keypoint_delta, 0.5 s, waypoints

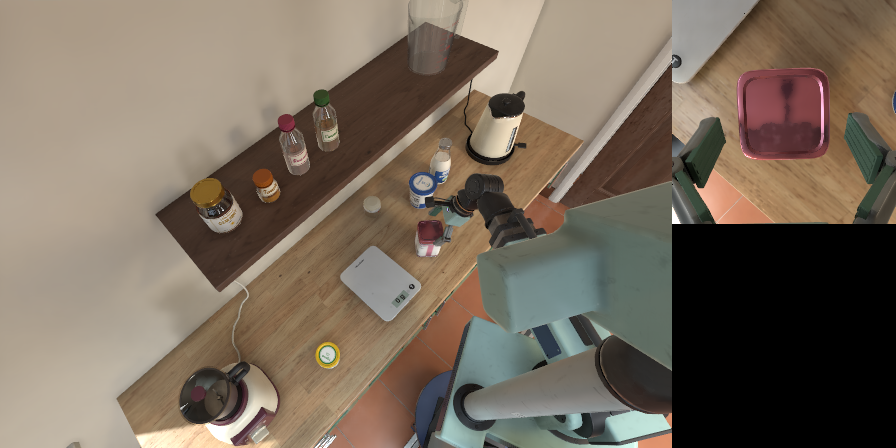R 213 937 530, -42 91 0, 1 0 100, 96. Base. Camera 1060, -9 85 52, 100 10 0

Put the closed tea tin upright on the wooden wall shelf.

R488527500500501500500501500 B500500500
